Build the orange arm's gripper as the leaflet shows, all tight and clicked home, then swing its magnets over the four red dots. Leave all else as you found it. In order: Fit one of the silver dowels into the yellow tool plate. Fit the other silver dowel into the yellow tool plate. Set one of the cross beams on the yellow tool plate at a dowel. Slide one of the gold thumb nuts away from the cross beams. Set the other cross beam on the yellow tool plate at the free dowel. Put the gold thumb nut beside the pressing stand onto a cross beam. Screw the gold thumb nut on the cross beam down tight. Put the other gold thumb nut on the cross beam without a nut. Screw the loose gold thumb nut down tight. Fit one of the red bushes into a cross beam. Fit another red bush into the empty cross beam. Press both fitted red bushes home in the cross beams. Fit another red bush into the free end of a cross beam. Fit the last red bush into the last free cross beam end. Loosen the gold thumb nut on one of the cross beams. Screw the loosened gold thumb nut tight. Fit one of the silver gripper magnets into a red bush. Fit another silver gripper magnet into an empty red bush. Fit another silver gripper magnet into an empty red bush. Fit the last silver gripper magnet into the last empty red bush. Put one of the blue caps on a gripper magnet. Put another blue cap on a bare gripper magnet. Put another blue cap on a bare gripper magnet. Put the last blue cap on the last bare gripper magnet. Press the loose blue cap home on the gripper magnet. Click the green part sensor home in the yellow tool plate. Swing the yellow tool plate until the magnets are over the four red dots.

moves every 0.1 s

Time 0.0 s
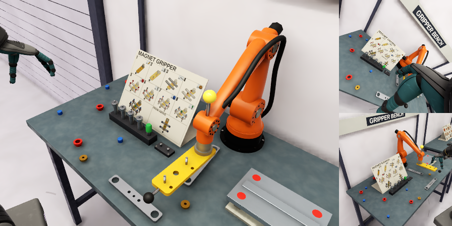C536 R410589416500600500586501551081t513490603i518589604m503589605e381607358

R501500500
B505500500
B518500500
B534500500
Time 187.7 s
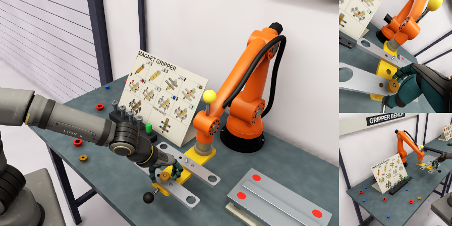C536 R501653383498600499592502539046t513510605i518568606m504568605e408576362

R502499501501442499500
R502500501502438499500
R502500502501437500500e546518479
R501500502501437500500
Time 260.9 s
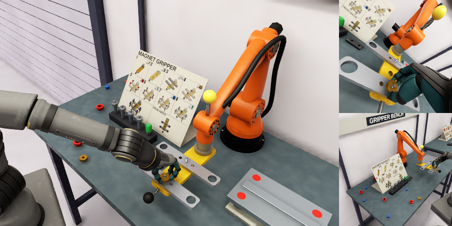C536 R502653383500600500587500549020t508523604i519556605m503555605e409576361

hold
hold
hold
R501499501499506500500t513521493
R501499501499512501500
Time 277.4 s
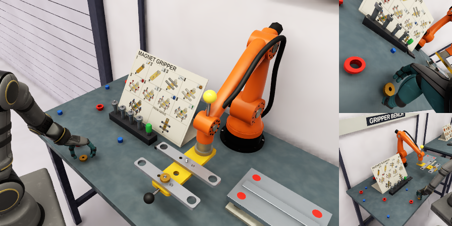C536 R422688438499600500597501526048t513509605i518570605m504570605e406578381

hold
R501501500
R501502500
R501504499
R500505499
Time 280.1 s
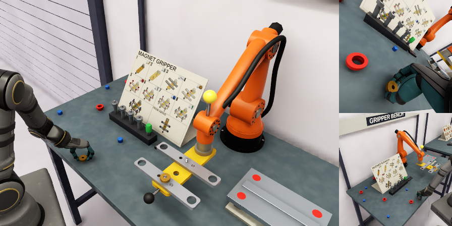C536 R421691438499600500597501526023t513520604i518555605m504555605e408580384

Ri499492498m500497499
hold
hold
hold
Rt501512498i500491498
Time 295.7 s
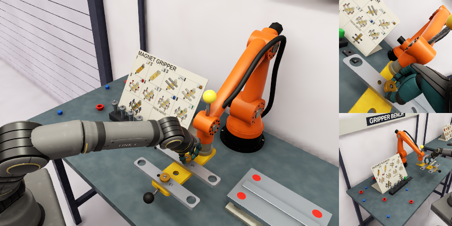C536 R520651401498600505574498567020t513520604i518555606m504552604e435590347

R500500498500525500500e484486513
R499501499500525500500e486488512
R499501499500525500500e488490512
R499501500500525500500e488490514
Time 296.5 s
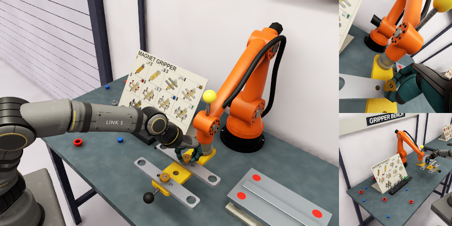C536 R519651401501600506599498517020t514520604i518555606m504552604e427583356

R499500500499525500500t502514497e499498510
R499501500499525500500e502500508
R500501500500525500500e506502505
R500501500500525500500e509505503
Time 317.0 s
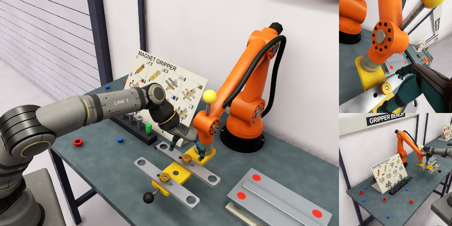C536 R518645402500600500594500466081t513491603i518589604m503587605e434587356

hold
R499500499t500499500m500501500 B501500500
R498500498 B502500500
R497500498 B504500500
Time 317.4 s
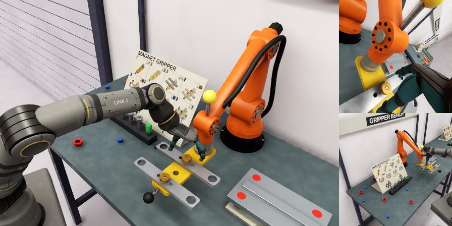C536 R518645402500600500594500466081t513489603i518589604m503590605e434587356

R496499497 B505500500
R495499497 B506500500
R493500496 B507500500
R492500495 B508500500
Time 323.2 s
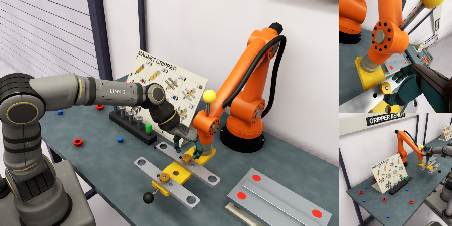C536 R518645402500600500594500466038t513515604i518565605m504567605e428577368

R501508500i500503500m500501500
R501510500
R502511500
R502511501
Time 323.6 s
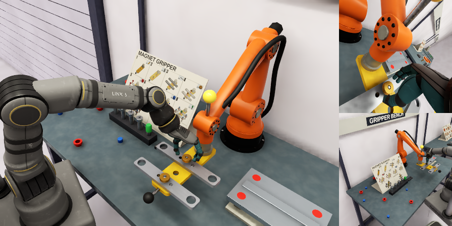C536 R519648402500600500594500466043t513512604i518568605m504568605e430577367

R502509501
R501507501
R501505501
R501504500
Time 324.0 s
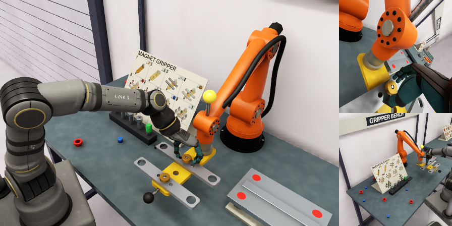C536 R519651402500600500594500466043t513512604i518568605m504568605e432578366

hold
hold
hold
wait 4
R500499500500498500500
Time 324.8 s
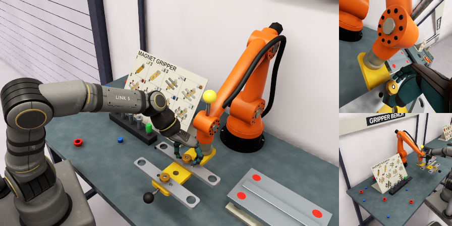C536 R519652402500600500594500466043t513512604i518568605m504568605e432578366

R500499500500490500500
R501499500500478500500
R501500500500461501500
R501501500500447501500e504512448
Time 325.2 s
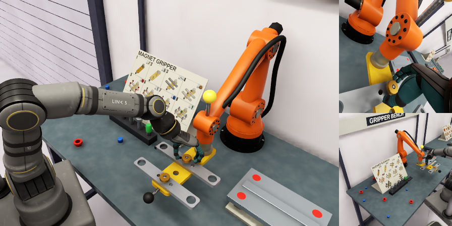C536 R519652402498600500600502494043t513512604i518568605m504568605e430577364

R501499500501438500500
R501498499501435499500
R501497499502434499500
R501499499501434499500
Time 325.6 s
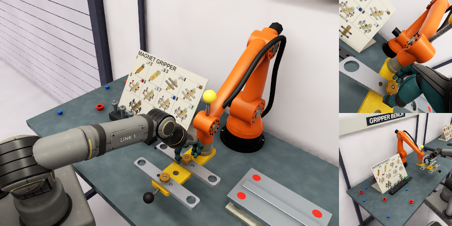C536 R518651402499600499578501563043t513511604i518568605m504568605e438590338

R501500500501434500500
R501501500500434500500
R501502500500434501500e549550509
R501502500500433501500e546531527
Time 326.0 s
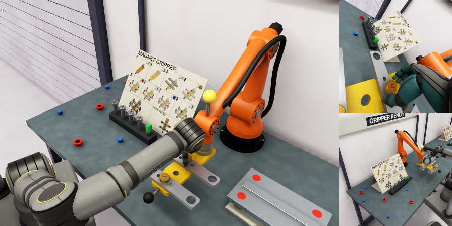C536 R519651401500600499523501597043t513511604i518568605m504568605e454613329

R500502501500433501500
R500501502500435500500e539507551
R500501502500444500500e531501550
R500500501500457500500e521495544
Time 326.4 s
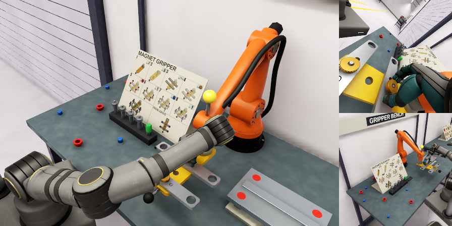C536 R519652401500600500452500588043t513511604i518568605m504568605e468618343

R499498500499474500500
R500499500499487500500
R500498500
hold
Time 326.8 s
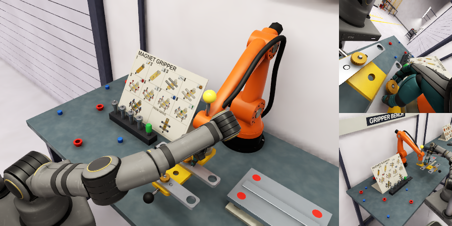C536 R519652401500600500432500574043t513511604i518568605m504568605e471617351

hold
Rt500503500i500497500m500497500
Rt500506500i500495500m500495500
hold
Ri500495500m500495500
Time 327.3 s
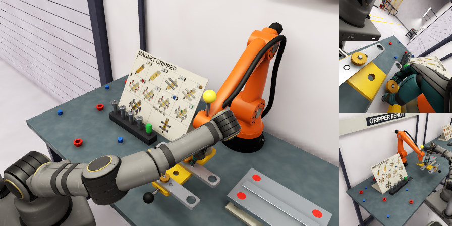C536 R519652401500600500433500574034t513516604i518563605m504563605e471617351

Rt500504500i500495500m500495500
Rt500504500
Ri500496500m500495500
Rt500504500i500498500m500495500
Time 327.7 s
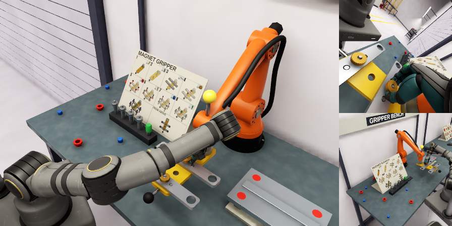C536 R519652401500600500433500574027t513519604i518559605m504558605e471617351

Rt500504500i500501500
Rt500501500i500499500m499500500
Rt500507498i500494499m500498499
Rt501514496i500489498m500496498
Rt501519494i500487496m501494497
Rt501515496i499490497m500495498
Rt500512497i499491498
Rm500495499
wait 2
R500500500500501500500
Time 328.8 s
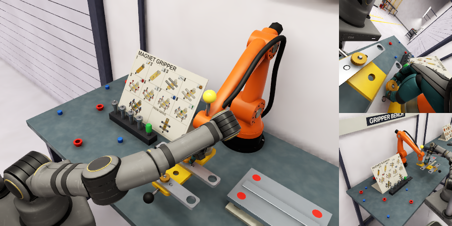C536 R519652401500600500433500574023t513522604i518558605m503556605e471617351

R500500500500507500500
R500500500500514500500
R500500500500525500500
R500500500500533500500
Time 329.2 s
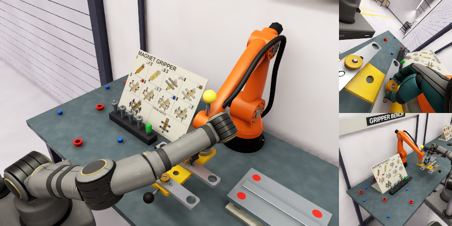C536 R519652401500600499447500585022t511522604i518557605m503556605e469616347

R501499500500539500500t502514496
R500499500500541500500t504516496i499490497
R500499500500542500500t505517495i499489497m501495498
R500499500500542500500t505518495i499488496
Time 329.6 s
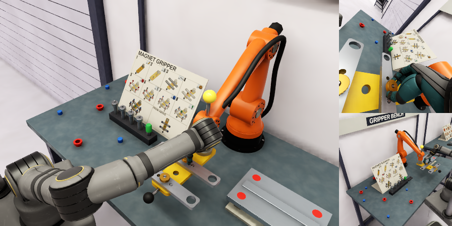C536 R519652401500600499485501599021t511522604i518557605m503555605e460610337

R499499501501541500500
R499499501501541499500e463466495
R499499501500541499500
R499499501500541500500
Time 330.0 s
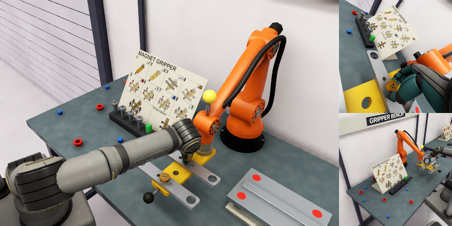C536 R519652401500600499538501593021t511522604i518557605m504555605e448600334

R499499501500541500500
R500499501500542500500
R500499501500542500500
R500499501500542500500
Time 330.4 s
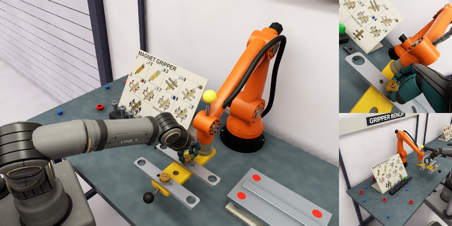C536 R519652401499600500576501565021t511522604i518557605m504555605e437586343

R500498501500541499500
R500499501500541500500
R500499501500541500500t506518495
R501499501500542500500
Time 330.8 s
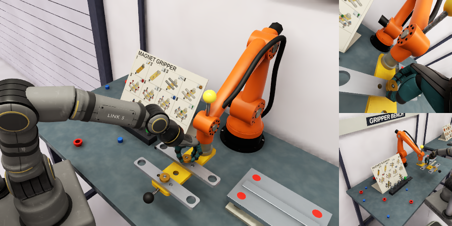C536 R519652401498600500597501523021t512522604i518557605m504555604e427577363

R500498502499542500500
R500499502499542499500
R501499502499542499500
R501499502499542498500
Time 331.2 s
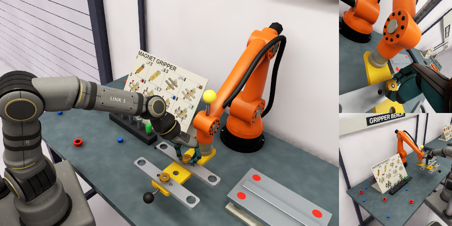C536 R519652402498600501598502481021t513523604i518557605m504555604e427576371

R502499502499542499500
R502499501499540499500
R502499501499535500500
R502499501499527500500
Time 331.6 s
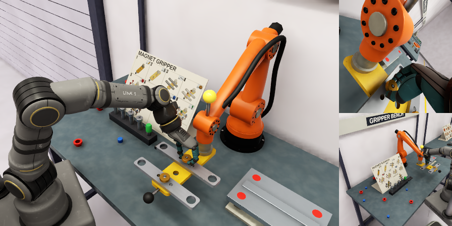C536 R519652402499600501577501437021t513522604i518557605m504554604e437579370

R502499501499517500500
hold
hold
hold
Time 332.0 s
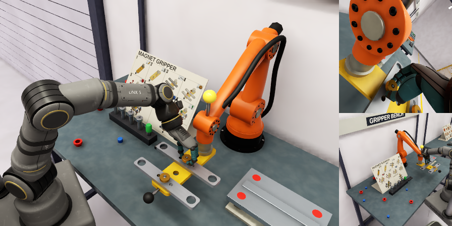C536 R519652402499600500570501429023t512521605i518557605m504555605e441581370

hold
Rt503510498i500494499m500498500
Rt500501500i500499500m500499500
Rt500499500i500501500m500501500
Rt500499500i500502500m500502500
R501500501500500500500t501498500i500502500m500503500
Rt501498500i500503500m500503500
Rt501491500i500509500m500510500
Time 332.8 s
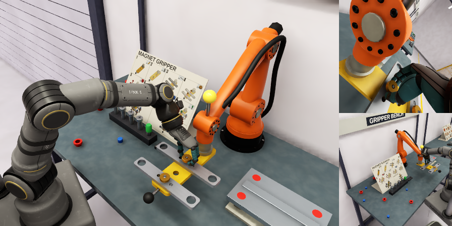C536 R519652402500600500570501429028t512519605i518560605m504558605e441581370

Rm500510500
Ri500506500
hold
Rt500499500
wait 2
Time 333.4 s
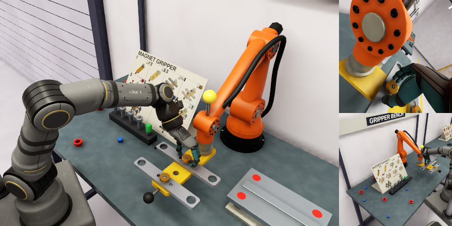C536 R519652402500600500570500429044t513511605i518567605m504568605e441581370

hold
R500500500500495500500
R501500500500486500500
R501500500500472500500
R501500500500458500500
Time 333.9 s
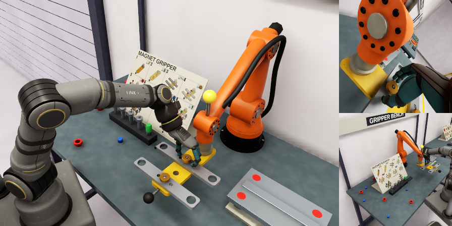C536 R519652402499600500576500435044t513511605i518567605m504568605e438580369

R500500500501447500500
R499500500501442500500
R500500500501440500500
R502500499500440499500e504510449
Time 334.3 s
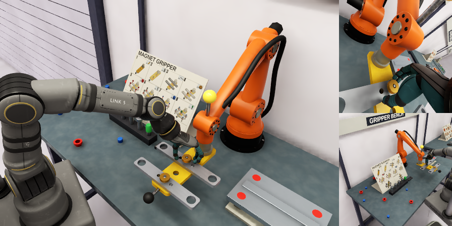C536 R518652402498600500599502488044t513511605i518567605m504568605e427576368

R503498499501440499500
R503497499501440499500
R502497498502440499500
R501499498501440500500
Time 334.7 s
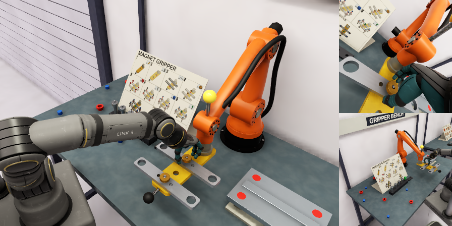C536 R518652402500600499579501561044t513511605i518567605m504568605e437588341

R501501498501440500500
R501501500500440500500
R501502500500440500500
R500501501500440501500
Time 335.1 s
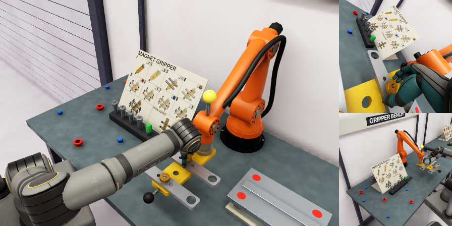C536 R519652401500600499523501597044t513511605i518567605m504568605e453609330

R500501500500440501500
R500501501500440501500e542520542
R500501501500445500500e534508547
R500499502500454500500e525499545
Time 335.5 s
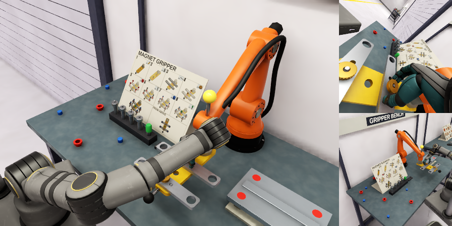C536 R519652400500600500456500590044t513511605i518567605m504568605e467618342

R500498501499468500500
R500497501499482500500
hold
hold
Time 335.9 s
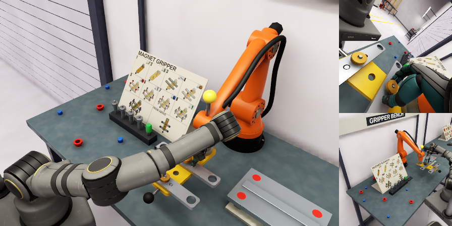C536 R519652401500600500432500574044t513511605i518567605m504568605e471618351

hold
Rt500503500i500497500m500498500
Rt500506500i500495500m500495500
hold
Rt500505500i500495500m500495500
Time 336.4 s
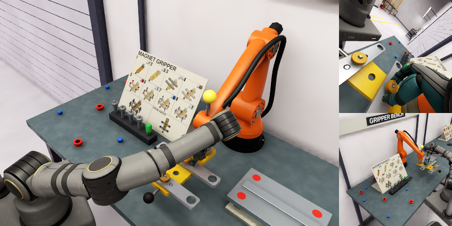C536 R519652401500600500432500574036t513515605i518564605m504564605e471617351

Rt500505500i500495500m500495500
Rt500505500i500495500
Rt500505500i500495500m500495500
Rt500505500i500495500m500496500
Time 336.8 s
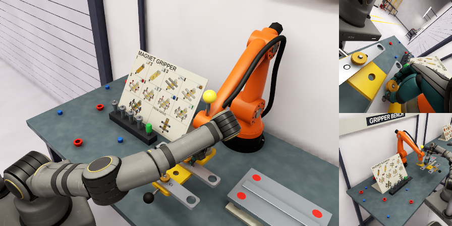C536 R519652401500600500432500574026t513520605i518559605m504559605e471617351

Rt500505500i500501500m500496500
Rt500500499i500501500m500495501
Rt500502499i500498499m499500500
Rt500509498i500492499m500498499
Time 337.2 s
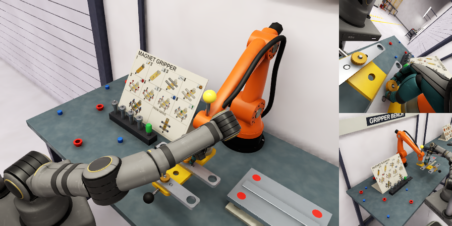C536 R519652401500600500432500574024t513520605i518558605m503556606e471617351

Rt501515497i500489498m500497498
Rt501516496
Rm500496498
R500500500i499490497
R500500500500501500500
R500499500500507500500i499489497
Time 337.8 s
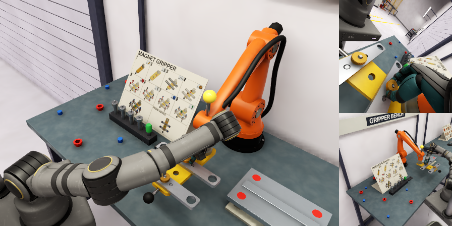C536 R519652401500600500433500574021t513523605i518557606m503555605e471617351

R500499500500514500500
R500499500500525499500t502516495
R499500500500533499500m501496499
R499500500500539500500i499488497
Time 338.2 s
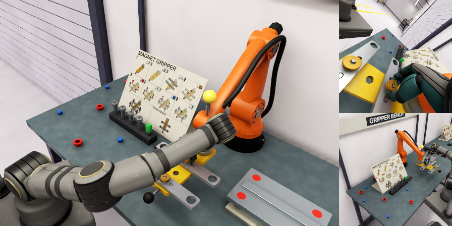C536 R519652401500600499451501587021t512523604i518557606m503555604e467615344

R499499500501541500500t503517495
R500499500501541500500t504519494i499487496m500495498
R500500501500542500500t504520494i499487496
R500500501500542500500
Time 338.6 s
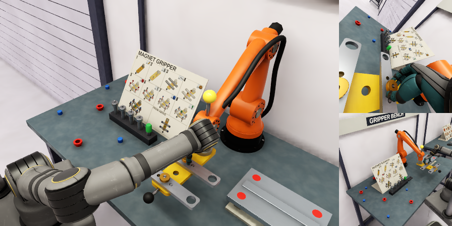C536 R519652401500600499496501600021t512522604i518557606m503555604e457609335

R500500501500542500500
R500499500501541500500
R500499501501541500500
R500499501500541500500
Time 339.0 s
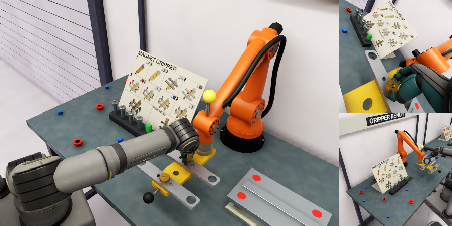C536 R519652401499600500543501590021t511522604i518556605m503555604e446598334

R500499501500541500500
R500499501500541500500
R500499500500541500500t505520494
R500499500500541499500
